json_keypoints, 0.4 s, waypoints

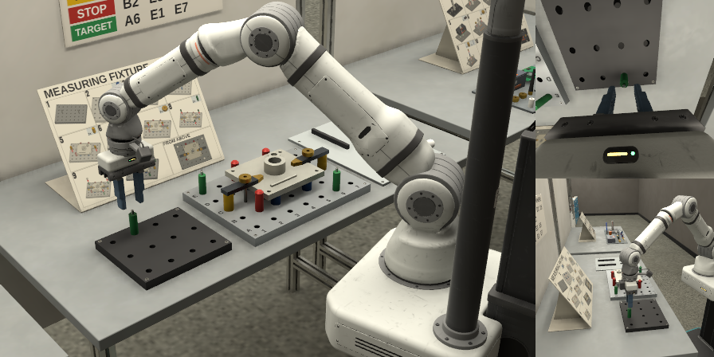R 669 155 105, 0 0 -100, 26 97 0, 33. Camera -390 1185 949, 49 -72 -48, -83 -56 0
{"arm": {"points": [669.6, 154.5, 225.4, 662.2, 129.4, 105.3, 675.8, 180.6, 105.4]}}

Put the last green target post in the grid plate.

{"arm": {"points": [669.8, 153.4, 175.9, 662.5, 128.3, 55.8, 676.0, 179.5, 55.9]}}
